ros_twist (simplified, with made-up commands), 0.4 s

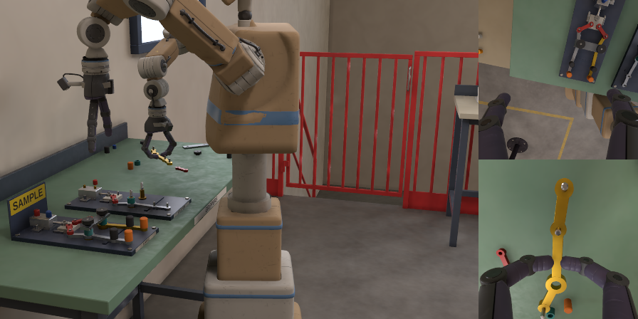R 308 -289 934, 0 -1 -100, 81 58 -1, 7, tips 0 -14 130, 0 10 131. L 338 315 1152, 0 0 -100, 0 -100 0, 126, tips 0 75 146, 0 -74 147. Base. Camera -13 1616 1472, 3 -96 -27, -100 -3 0

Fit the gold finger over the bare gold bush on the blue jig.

right_twist: {linear: {x: -0.018, y: 0.270, z: -0.001}, angular: {x: 0.00, y: 0.01, z: 0.89}}
right_gripper: {position: 0.000}
right_thumb: {thumb_x: 0.000, thumb_y: 0.000, thumb_z: 0.000}
right_index: {index_x: 0.000, index_y: 0.000, index_z: 0.000}
left_twist: {linear: {x: 0.000, y: 0.001, z: 0.000}, angular: {x: 0.00, y: 0.00, z: 0.00}}
left_gripper: {position: 0.126}
left_thumb: {thumb_x: 0.000, thumb_y: 0.000, thumb_z: 0.000}
left_index: {index_x: 0.000, index_y: 0.000, index_z: 0.000}
cmd_vel: {linear: {x: 0.000, y: 0.000}, angular: {z: 0.000}}
